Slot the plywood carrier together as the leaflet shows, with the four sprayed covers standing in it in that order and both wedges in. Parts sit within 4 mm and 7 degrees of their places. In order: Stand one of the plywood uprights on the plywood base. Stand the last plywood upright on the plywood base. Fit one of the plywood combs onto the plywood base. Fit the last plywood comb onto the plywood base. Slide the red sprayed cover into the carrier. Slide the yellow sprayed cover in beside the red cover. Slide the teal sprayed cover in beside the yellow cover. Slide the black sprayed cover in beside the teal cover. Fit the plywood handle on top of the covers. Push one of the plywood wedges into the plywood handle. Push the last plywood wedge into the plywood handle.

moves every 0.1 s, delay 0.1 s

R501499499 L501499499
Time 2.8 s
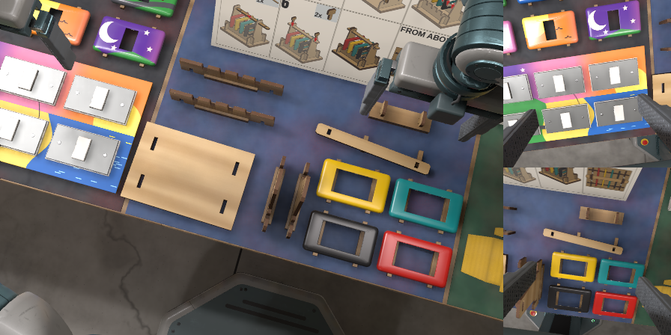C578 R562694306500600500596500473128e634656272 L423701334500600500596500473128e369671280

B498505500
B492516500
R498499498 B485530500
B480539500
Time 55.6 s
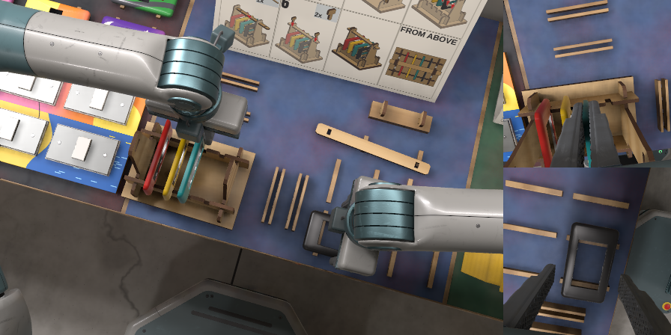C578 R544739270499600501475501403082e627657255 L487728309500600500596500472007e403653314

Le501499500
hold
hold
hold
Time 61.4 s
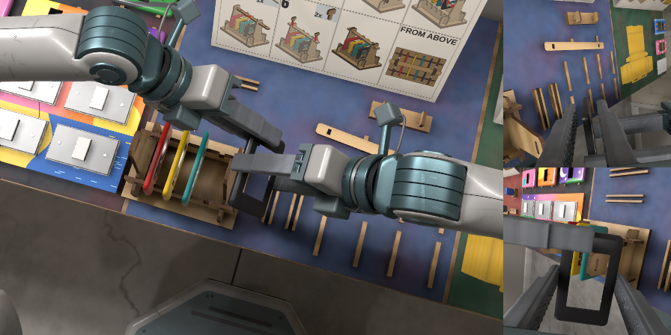C578 R507703289432570521567571480070e633665250 L512702301568571480568429479026e383667308

L503502498500500500474
hold
hold
L500499499
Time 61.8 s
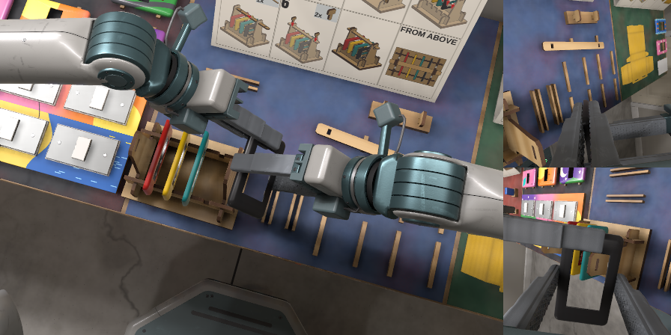C578 R507703289432570521567571480070e633665250 L514703300568571480568429480008e384668309

R500499499500500500514
R500499499500500499512
hold
hold
R501499498 L499499499
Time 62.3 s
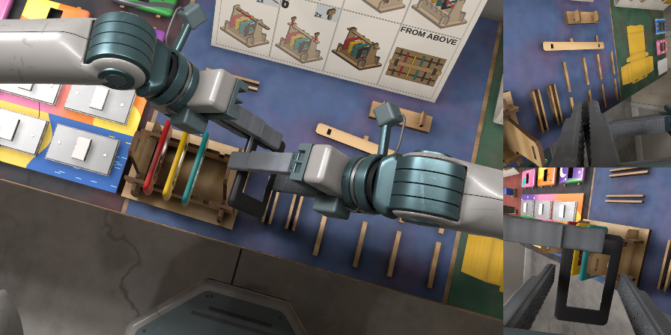C578 R507703289433571521568571480082e632665251 L514703300568571480568429480008e384668309

R505495497 L497499500501500504500
R512491496499501500500 L492499501503500509500e509483502
R526493498496508499500 L486500503505500518500e517469504
R540500501492516496460 L479499505507499525500e526457504
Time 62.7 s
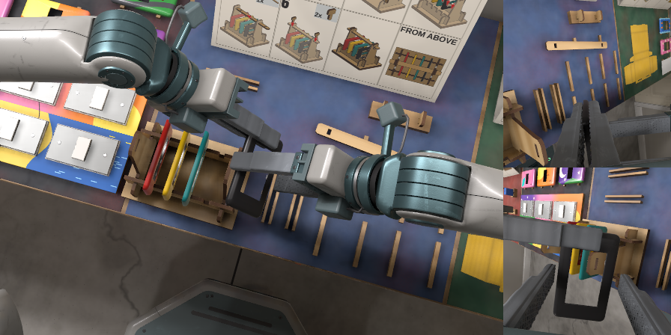C578 R509701289433571521568570478082e635664247 L512703301563575481572434478008e387663309

R553515506486527493460 L474498507509499531500
R561527511482535491460e515491475 L472497508510499533500
R564535513480540490487e513493479 L471498508510499534500
R566536514480541490500e508493484 L472501508510499532500
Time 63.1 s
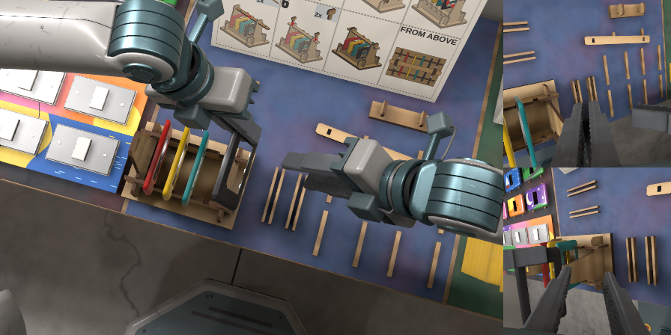C578 R525706291445579527562561451041e640662239 L504703303537592489589461474008e395650310

R566537513480541489500e505494490 L476508506508500526500
R566537512479541489500e502495495 L482518505506500519500
R565537510479541489500 L489530503503500511500
R564536509479541489500 L494538501
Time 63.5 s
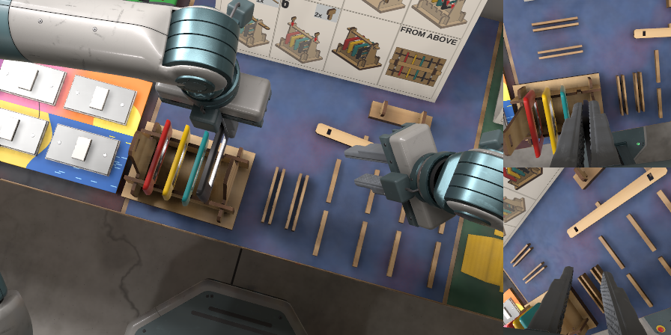C578 R549719295469591527533537413037e643660234 L496706306505600499596495472008e408639311

R561534508480539489500 L498542500501500502500
R557531507482536489500 L499540499
R548526506485531490500 L500535499
R538520505488525492500 L499528499
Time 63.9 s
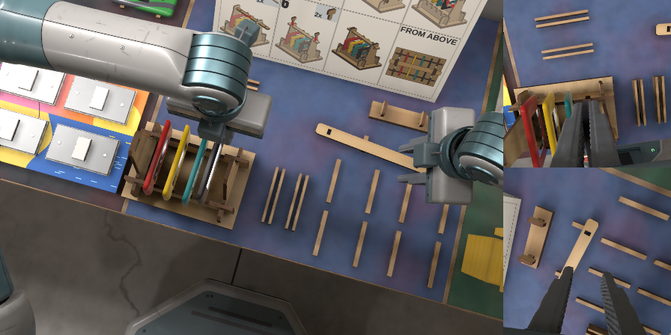C578 R571732299490599513489511401037e642661235 L495720307500600500596501473008e411645314

R526514503491518495500e495501509 L499520499
R516509502494511496500 L499513499
R508503501 L499506499
R503501500
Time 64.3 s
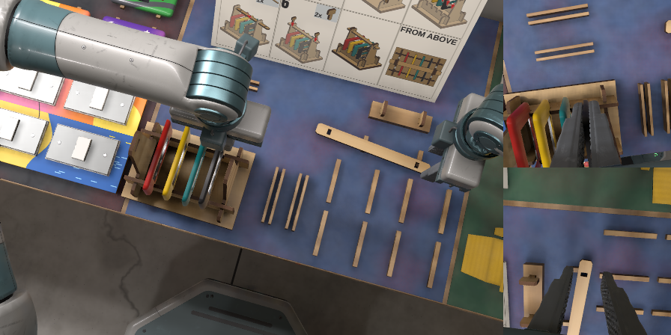C578 R582738300499600501465500406037e641662238 L495729307500600501596500473008e411650316

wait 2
R499499499
hold
R499499499500501500500
L499499499
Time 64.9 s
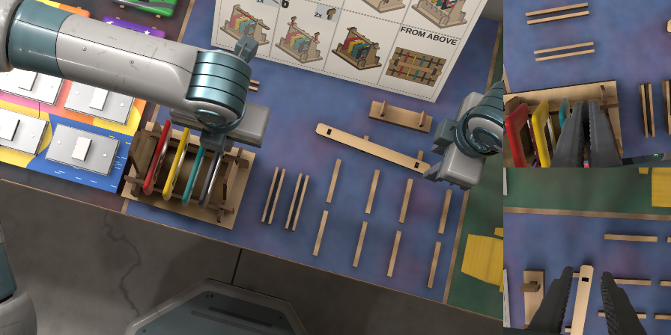C578 R583739300500600500464500407037e641661238 L495730306500600501596500473008e411651316

L498499499
hold
hold
hold
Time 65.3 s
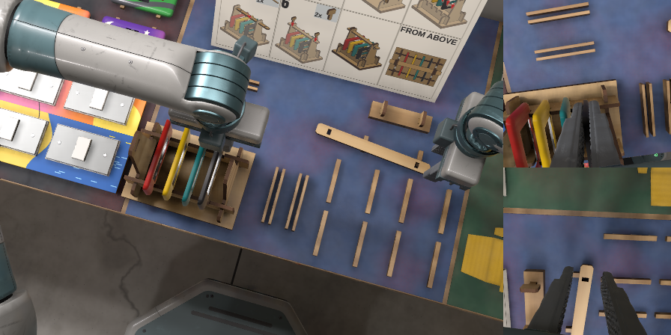C578 R583739300500600500463500407037e641661238 L494730306500600501596500473008e411651316

R499504499 L500501499
R499511499 L500504499
R499521499 L500510499
R499526500 L500513499e502506502
R499524499 L500513499
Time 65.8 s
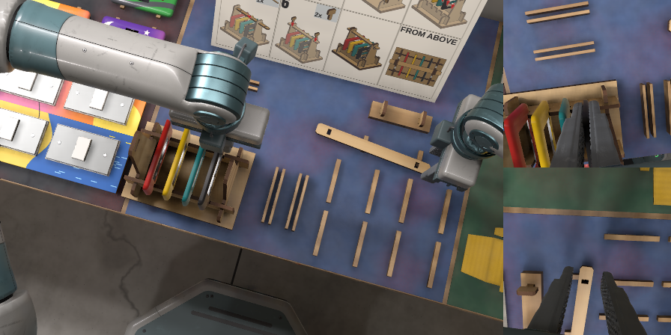C578 R583742300500600500463500407037e641663239 L495731306500600501596500473008e411652316

R499518499 L499510499
R500509499
L499502499
hold
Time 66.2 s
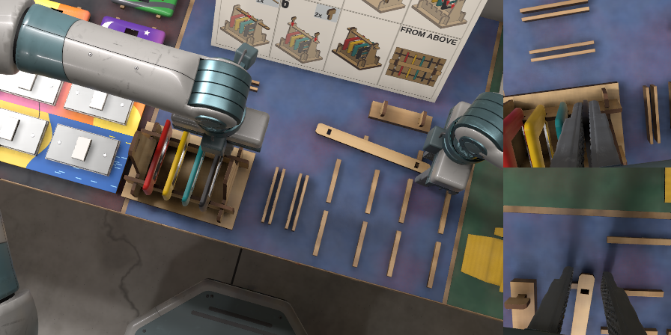C578 R583750300500600500463500407037e641667240 L495735306500600501596500473008e412653316

hold
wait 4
R498498500
hold
hold
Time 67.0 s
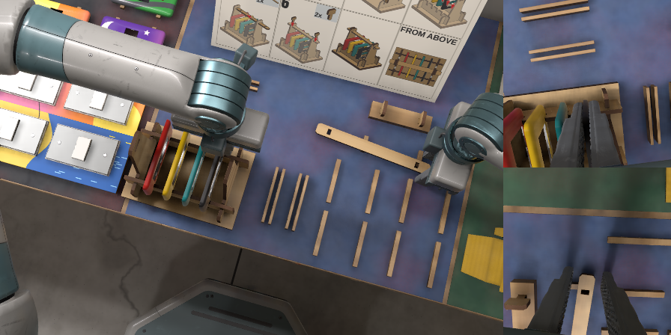C578 R583750300500600500463500407037e641667240 L495735306500600501596500473008e412653316

R500499499
hold
R500499499500500500464 L499499499500500500515
L499499499500500500511
hold
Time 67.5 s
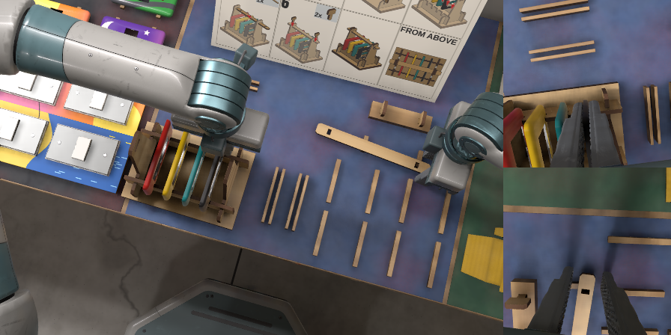C578 R583750300500600500463500407029e641667240 L495735306500600501596500473015e412653316

hold
hold
R499496499 L500492499
R499492499 L499484499
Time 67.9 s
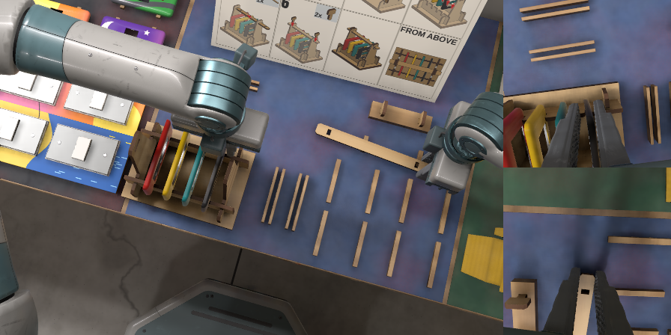C578 R583750300500600500463500407019e641667240 L495735306500600501596500473019e412653316

R499484499 L498470500500500499500
R499477498 L494462500499500498500
R495472494500499500500e499485498 L482461502498500494500
R489471489e498482498 L467467504497500490540
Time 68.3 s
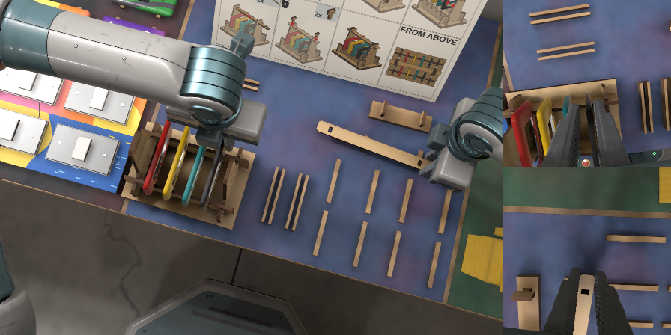C578 R583744300500600500463500407019e641665239 L494725307501600500596499473019e409649315

R480472482500498500500 L450475506496500486540
R474474475 L440480508495500482538e406525459
R471475472500497500500 L436482508494500481500e405531450
R470475471 L435483507494501480500e413532442
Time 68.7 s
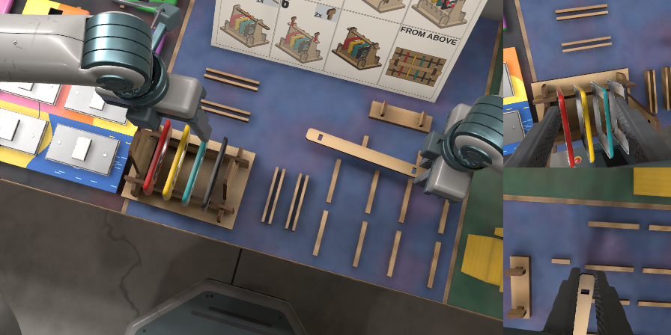C578 R576734294500600501465501406019e640659238 L476716309520598495594480473070e383653305

R470476471499497500500 L436483506494501481500e425534440
R471476471 L437483507495501481500e436533439
R471476471499497500500 L437482508494500481500e447531441
R471476472 L437482509494500481500e457526444
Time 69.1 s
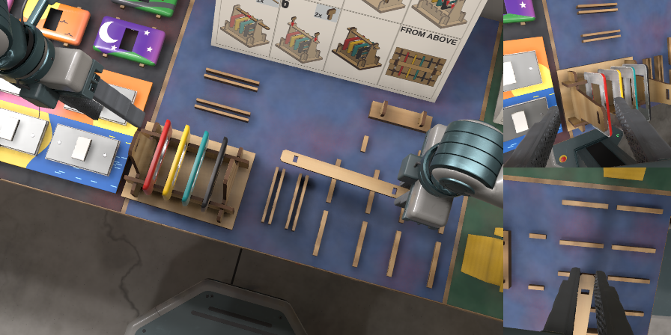C578 R565726284501600501468501405019e638653239 L453710312543590488586456474070e354664284

R472479477499498500500 L439483508495500482500
R474483482499498500500 L444484508495501484500
R476489490 L453486506496501486500
R478493496500499501500 L463488505497500489500
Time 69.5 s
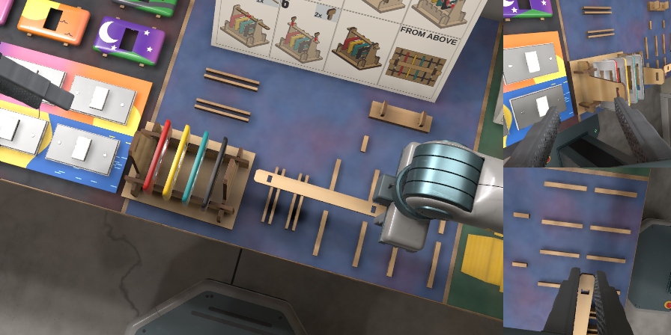C578 R555719276501600500471501404019e633646243 L432704316562577482573436478070e340673265

R483496500 L475491503498500492500
R489497501 L484494501
R494499500 L493496500499500498500
hold
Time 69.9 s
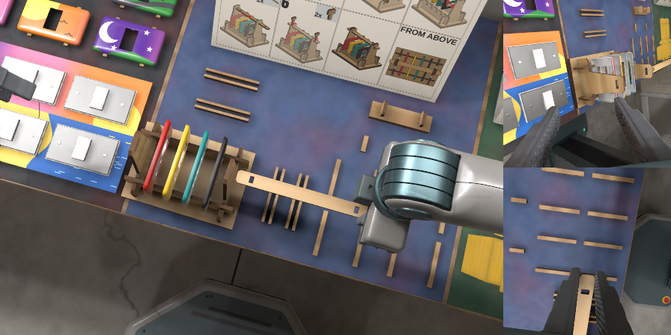C578 R549717276501600500471500404019e629644247 L422702317569570480567428480070e337675258

R500500499
L500499499
hold
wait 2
R502499499 L502499499
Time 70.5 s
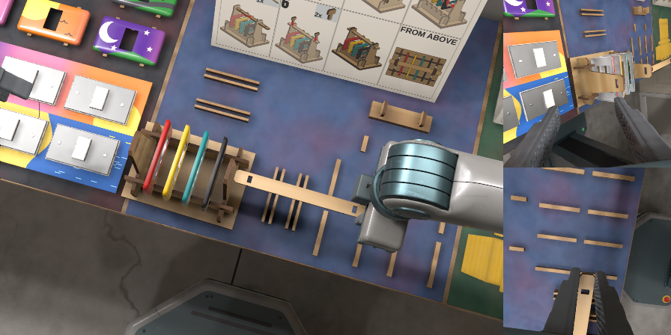C578 R549718277500600500471500404019e628644248 L422701317569569479567428480070e337675258

L503499498
R502500499
hold
hold
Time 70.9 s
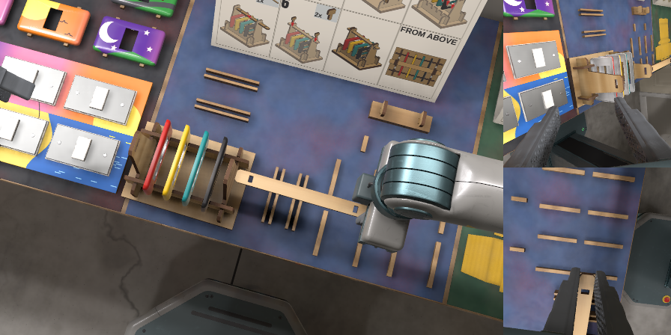C578 R549718277500600500471500404019e628644247 L423701317569569479567428480070e337675258

hold
R498499499
R496499500
R494499501
R494499501
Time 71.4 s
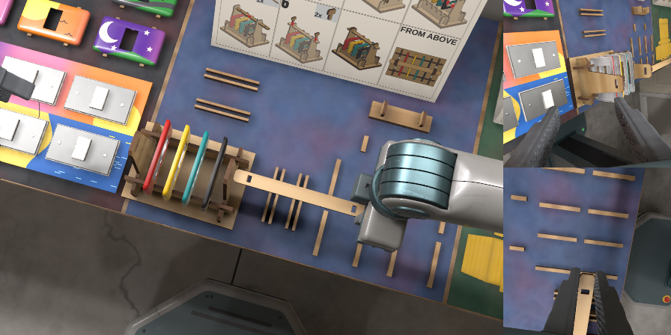C578 R548718277500600500471500404019e628644248 L423701317569569479567428480070e337675258

R495500500
R497501500
R498501499
R499501499
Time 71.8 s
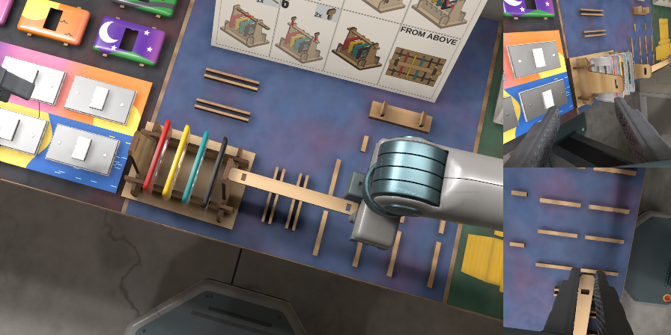C578 R546718277501600500471500404019e626643250 L422701317569569479567428480070e337675258

R499501499
R499501500
R499501500
R498501500
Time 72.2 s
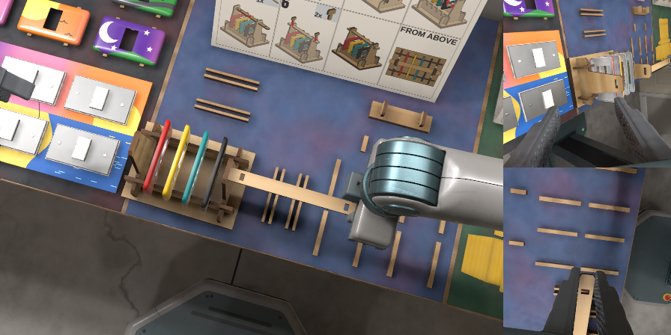C578 R546719278500600500472500404019e626644250 L423701317569569479567428480070e337675258

R497499500
R495498500
hold
R498498499
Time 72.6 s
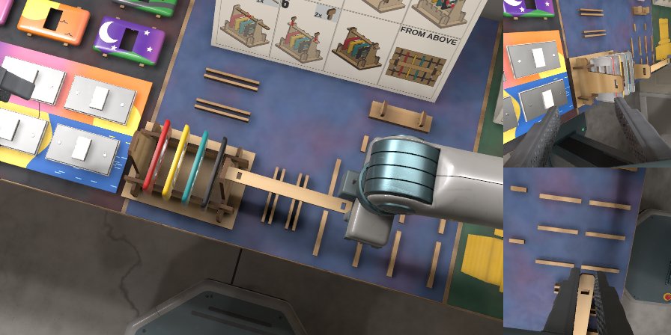C578 R544719278501600500471500404019e625644251 L423701317569569479567428480070e337675258

hold
hold
hold
R495499501
R488499503e489496509
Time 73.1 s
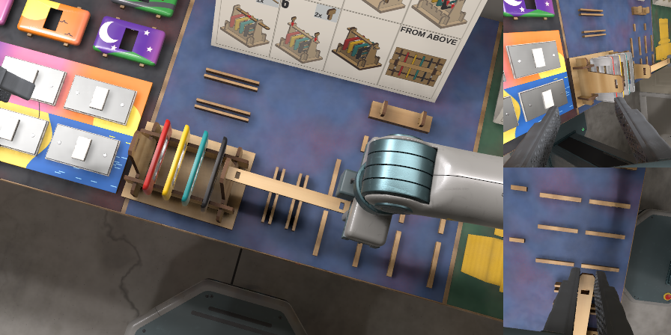C578 R544718278501600500471500404019e624643252 L423701317569569479567428480070e337675258

R478499506e480494517
R470499508e472494523
R465500509e468496526
R463500509e466496525
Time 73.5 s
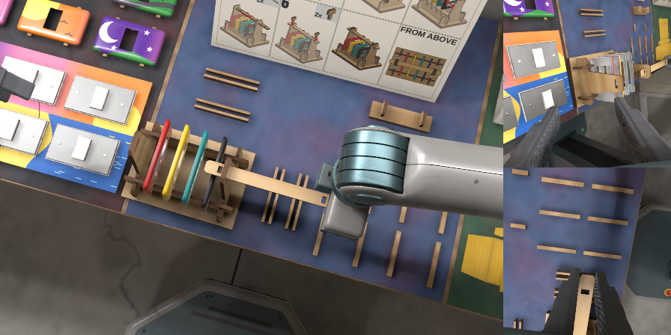C578 R536718281501600500471500404019e618641257 L422701317569569479567428480070e337675258

R462500509
R462499509 L501498499
R463499509
R467499508
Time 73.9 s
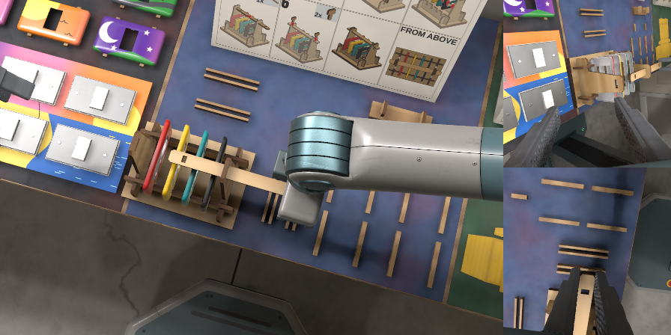C578 R522718285501600500471500404019e606640266 L422701317569569479567428480070e337675258

R474499506
R483499504
R491499502
R497499500
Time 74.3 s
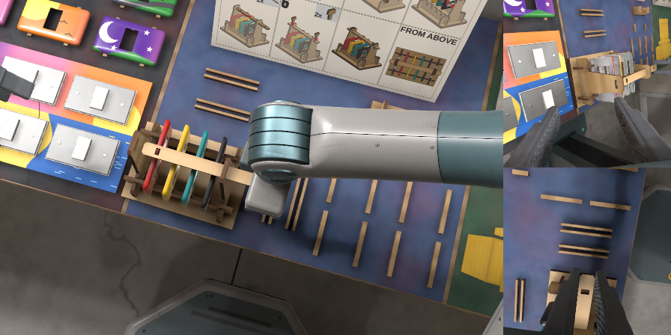C578 R513718287501600500471500404019e596639271 L422701317569569479567428480070e337675258

hold
hold
R497499500501500501500
R494500501501500502500
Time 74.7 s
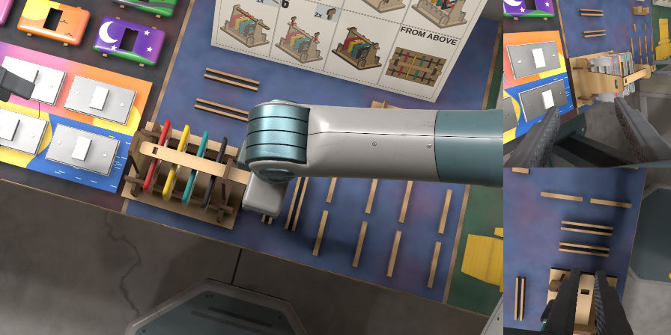C578 R513718287500600500471500404019e595639272 L423701317569569479567428480070e337675258

R494499501
R497499500500500501500
R499498499500500500500
R499498499500500499500
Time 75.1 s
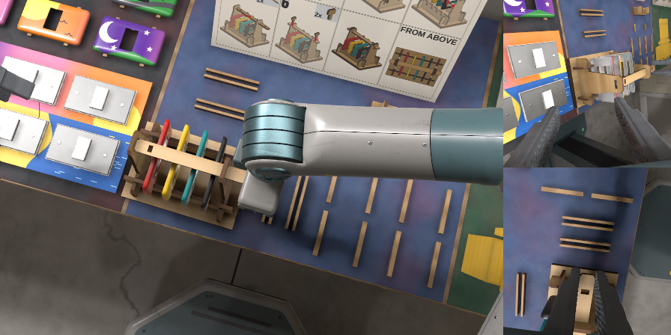C578 R511719288499600500471500404019e594640272 L422701317569569479567428480070e337675258

hold
R500498499500500499500
R500499498500500499500
R499499499500500499500
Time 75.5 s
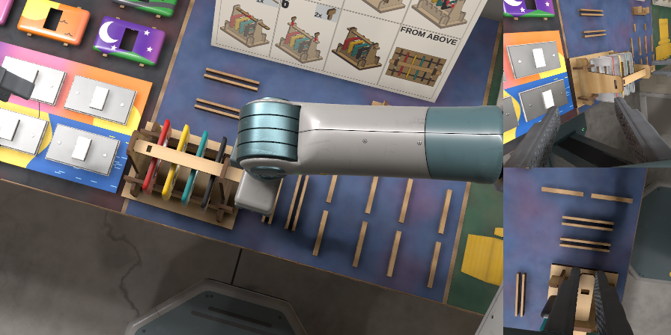C578 R510718288501600500471500404019e593639273 L422701317569569479567428480070e337675258

R494499500
R490499502500500501500
R491499501
R495499500
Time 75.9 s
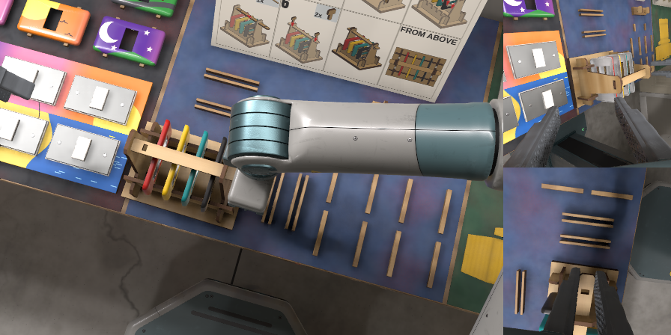C578 R508718289501600500471500404019e591639274 L422701317569569479567428480070e337675258

R499499499
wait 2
R498499500
R496499500
R492499501e489498503
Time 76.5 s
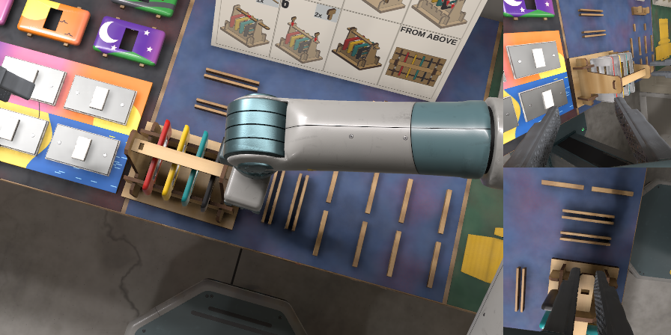C578 R507718289501600500471500404019e590639274 L423701317569569479567428480070e337675258

R489499502
R489499502
R491499502
hold
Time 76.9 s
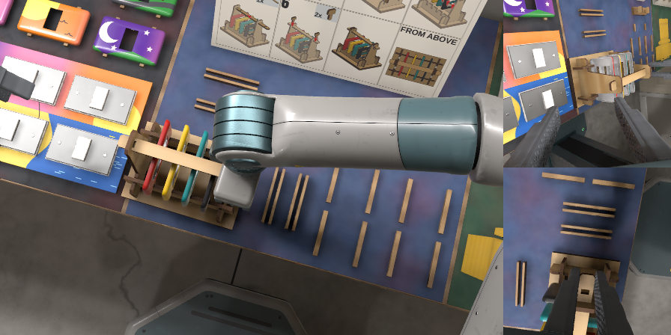C578 R504718290501600500471500404019e586638275 L422701317569569479567428480070e337675258

R500499499
R503499498
R505499498
R504499498
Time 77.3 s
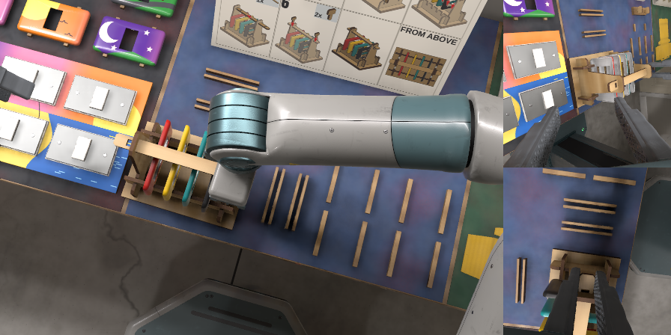C578 R503718290501600500471500404019e586639276 L423701317569569479567428480070e337675258

hold
hold
hold
R501499499500500500515
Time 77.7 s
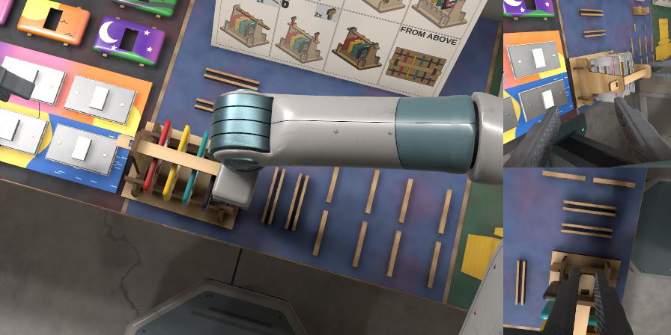C578 R503718290501600500471500404019e586639275 L423701317569569479567428480070e337675258

R501499499500500500513
hold
hold
R502499498
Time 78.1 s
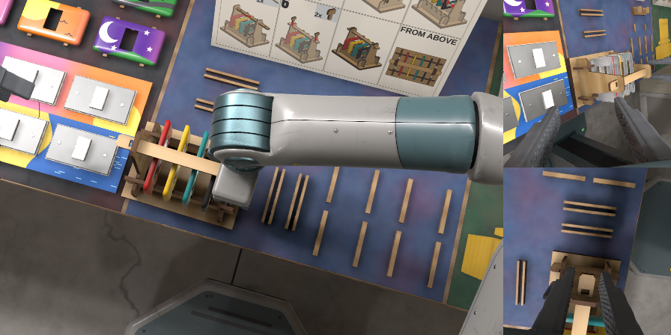C578 R504718290501600500471500404032e586639275 L423701317569569479567428480070e337675258

R504498497
R507492497
R510483497500499500500
R516480502500494500500
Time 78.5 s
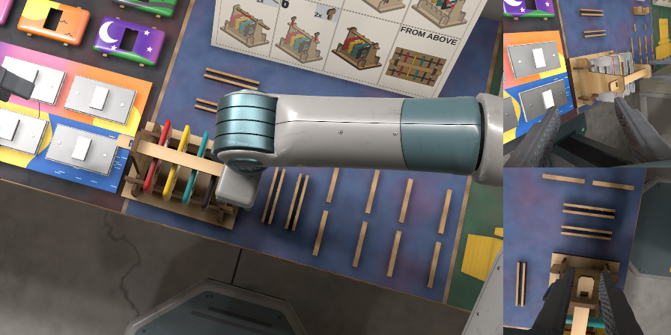C578 R505717290501600500471500404032e587638275 L422701317569569479567428480070e337675258

R524486510500485500500
R534498519500475500494
R543511526500467500500
R550519530500462500500e536532494
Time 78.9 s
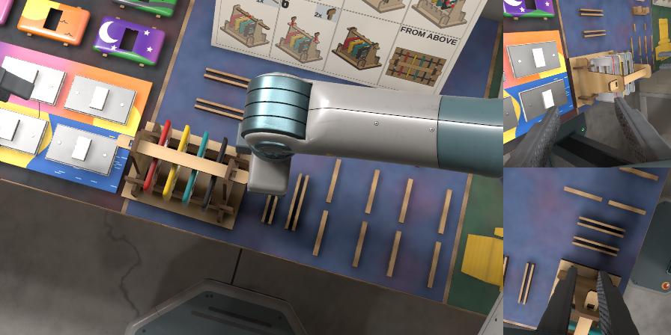C578 R514713294501600500492500400026e594639272 L422701317569569480566428480070e337675258

R553523532500459500500e536533492
R554523533500458500500
R554524534501458500500
R554524534501459499500
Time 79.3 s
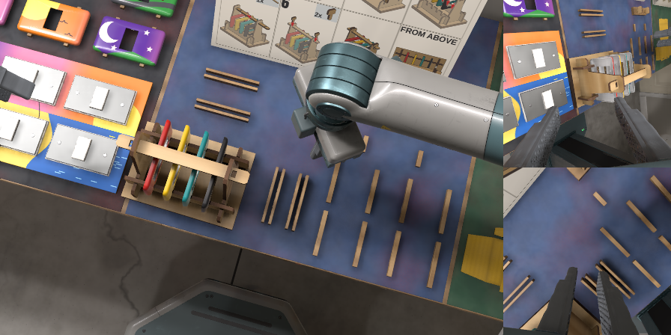C578 R535722307500600500547500412026e611654268 L423701317569569480567428480070e337675258

R554524533501459499500
R551523532501460499500
R548521529501462500500
R543518526501466500500
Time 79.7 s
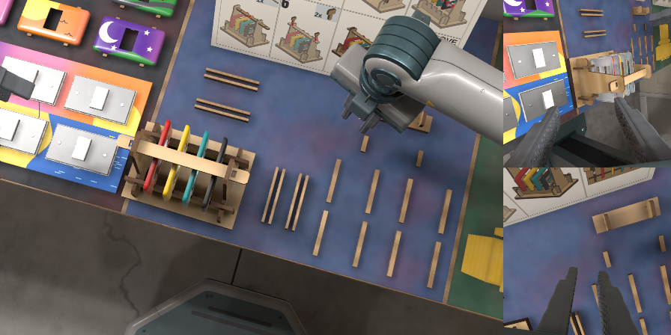C578 R553731319500600500583500444026e619664264 L423701317569569480567428480070e337675258

R536515521501472500500e508511495
R527511516501479499500
R518507511501486499500
R510503506500492499500
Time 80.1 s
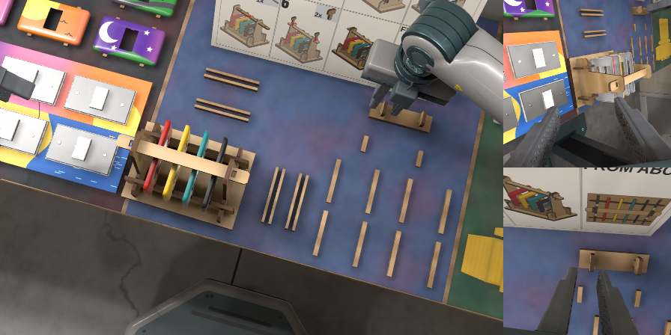C578 R564736326500600500596500470026e621667262 L422701317569569479567428480070e337676258

R505501502500496500500
hold
hold
hold
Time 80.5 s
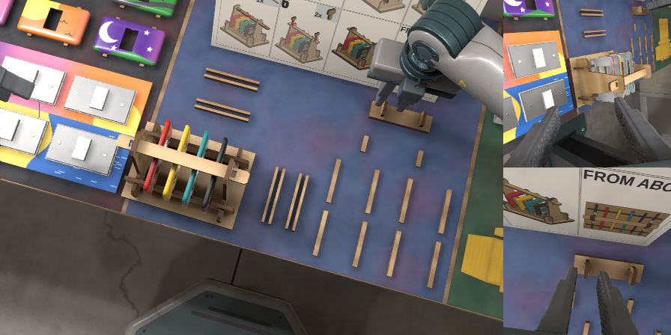C578 R565736326500600500597500474026e621668262 L423701317569569479567428480070e337676258

R500503499
R500508499
R500516499
R501521499
R501519499
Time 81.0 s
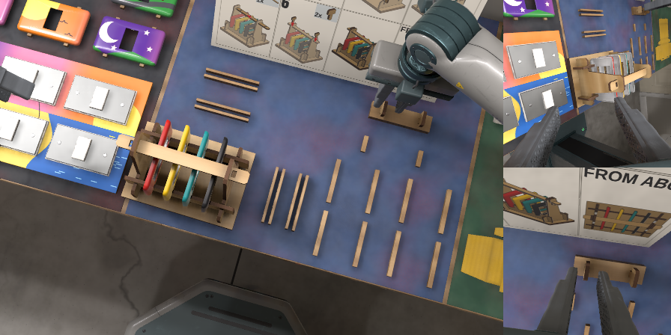C578 R565740327500600500597500474026e622670263 L422701317569569479567428480070e337676258

R500514499
R500507499
R500503498501500500474
hold
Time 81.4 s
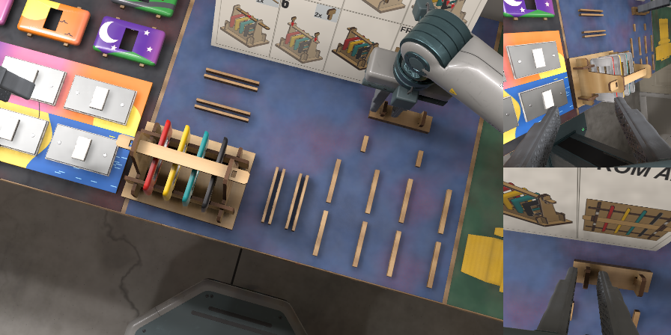C578 R565745327500600500596500474026e622672263 L423701317569569479567428480070e337676258

hold
R501499499
R501498499
R501493499
R500486499
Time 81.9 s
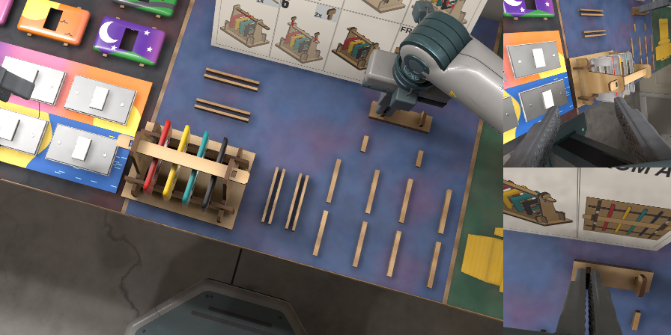C578 R565745326500600501596500474005e622672263 L422701317569569479567428480070e337676258

R498476497
R493468495
R482465489
R470466482
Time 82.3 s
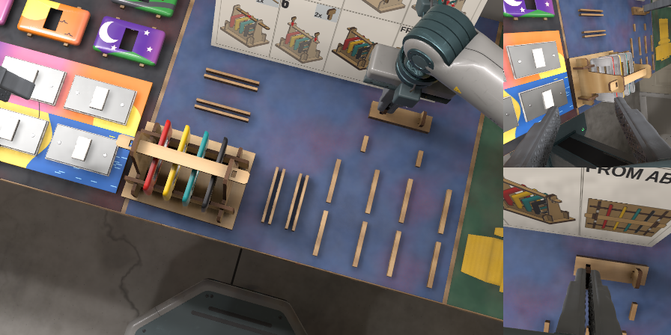C578 R564738326500600501596500474005e622669262 L423701317569569479567428480070e337676258

R459469475
R452470470499501500500
R448472468e479478512
R447473468
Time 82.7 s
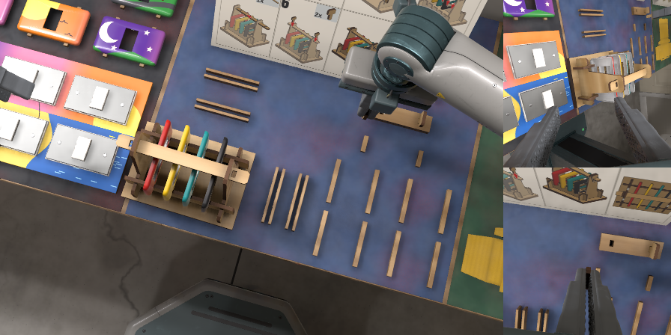C578 R548726317500600501596500473005e615660266 L422701317569569479567428480070e337675258

R447472469
R447472469500501501500
R448471469
R448472469
